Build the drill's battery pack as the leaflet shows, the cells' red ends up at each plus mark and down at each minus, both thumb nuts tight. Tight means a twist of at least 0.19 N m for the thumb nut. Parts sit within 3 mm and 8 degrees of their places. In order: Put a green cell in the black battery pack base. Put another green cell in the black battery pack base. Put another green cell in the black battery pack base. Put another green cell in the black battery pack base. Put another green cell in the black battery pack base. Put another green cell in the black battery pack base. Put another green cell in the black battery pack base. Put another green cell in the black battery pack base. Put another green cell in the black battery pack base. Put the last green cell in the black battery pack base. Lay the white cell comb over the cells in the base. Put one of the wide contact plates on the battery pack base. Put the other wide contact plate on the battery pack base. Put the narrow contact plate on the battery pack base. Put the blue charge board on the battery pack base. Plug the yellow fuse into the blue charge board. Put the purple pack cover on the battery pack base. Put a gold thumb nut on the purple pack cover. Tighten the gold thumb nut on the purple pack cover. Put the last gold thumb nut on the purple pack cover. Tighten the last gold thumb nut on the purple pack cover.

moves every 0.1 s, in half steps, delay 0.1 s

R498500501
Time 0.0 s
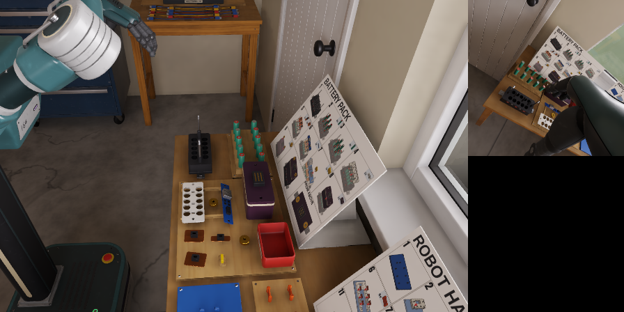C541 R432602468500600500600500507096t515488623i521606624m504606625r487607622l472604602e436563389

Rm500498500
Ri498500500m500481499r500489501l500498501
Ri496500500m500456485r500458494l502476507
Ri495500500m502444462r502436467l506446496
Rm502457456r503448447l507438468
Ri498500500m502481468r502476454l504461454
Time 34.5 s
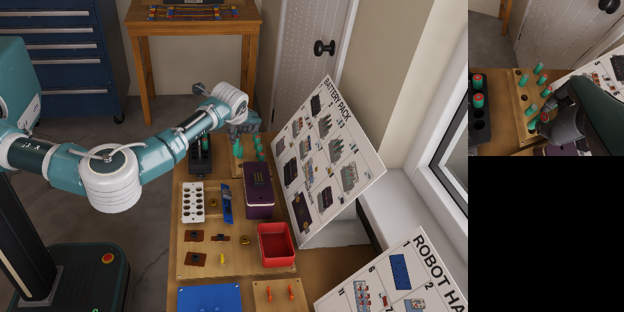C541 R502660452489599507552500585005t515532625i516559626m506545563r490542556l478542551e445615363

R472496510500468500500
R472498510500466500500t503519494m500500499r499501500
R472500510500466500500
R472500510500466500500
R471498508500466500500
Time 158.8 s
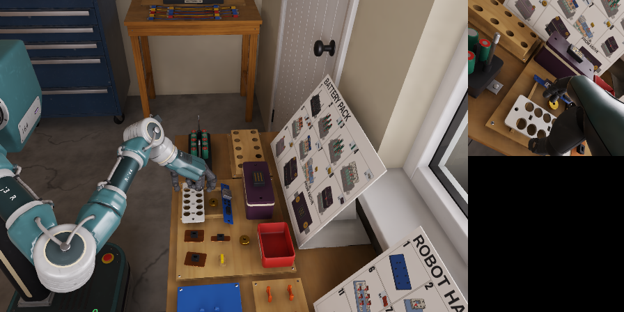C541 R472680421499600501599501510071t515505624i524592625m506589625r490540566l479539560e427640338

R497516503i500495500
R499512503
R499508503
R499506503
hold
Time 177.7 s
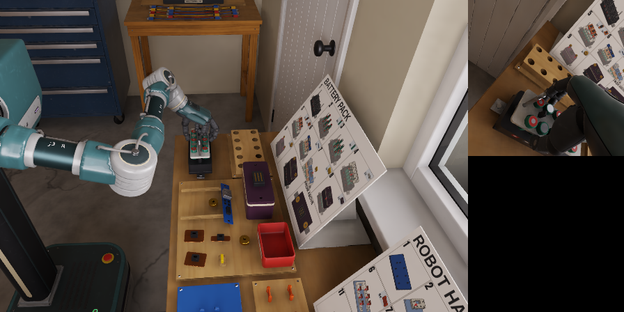C541 R473677474500600495600500510057t515510624i524582626m506582626r490543556l478542551e445634390

Rt500497500i500503500m500503500
Rt500495500i500505500m500506500r500498503l501498502
Rt500497500m500505500r500497504l500499503
Rr500498506l501498506
Rl500500504
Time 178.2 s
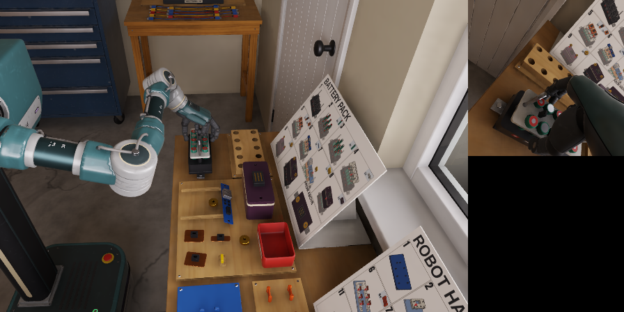C541 R473677474500600495600500510068t515505624i524587626m506588626r490541559l478541553e445634390

Rr500500503l500499502
Rr500500502l500500502
Rr500500502
Rr500500502
Rr500500502l500500502
R498494501r500500502
R498482501502500499500l500499501
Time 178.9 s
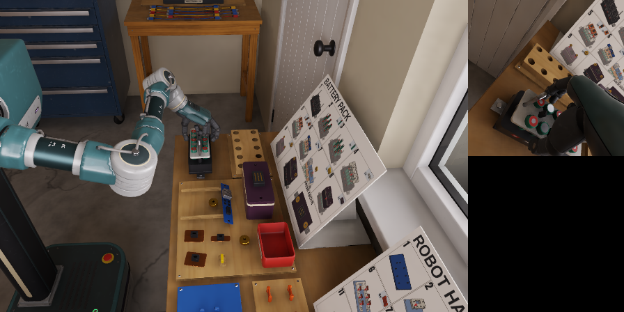C541 R473677474500600495600500510068t515505624i524588626m506589626r490540565l478540559e445634390

R497464499e507480495
R497448499504500501500
R498436494
R499426485504498501500
R502438463504498501500
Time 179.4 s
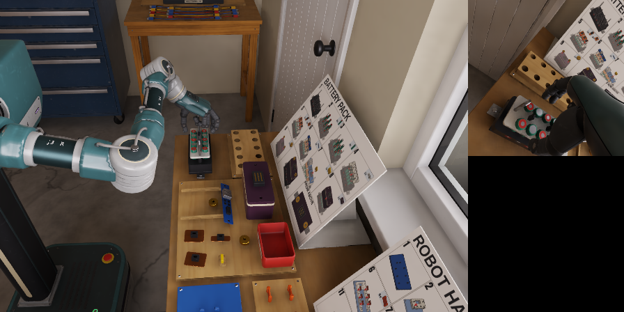C541 R473664473500600498600500510068t515505624i524588626m506589626r490540566l478539559e447628388

R502466435e500486434
R500490417501500502500
R500500413
R501502415
R502502416e480500416
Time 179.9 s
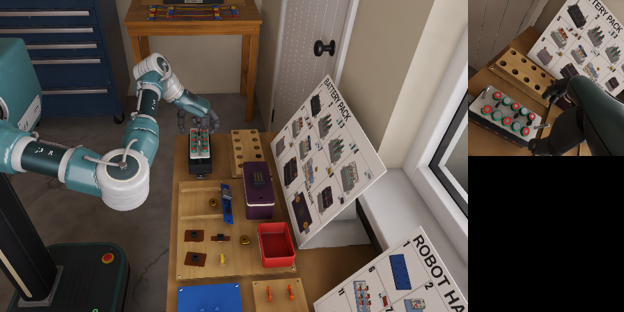C541 R474658453500600501599500510068t515505624i524588626m506589626r490540566l478539559e444627367

R500504417
R501504415
R501508415500502500500
R503512414
R503512414500502500500e454496419
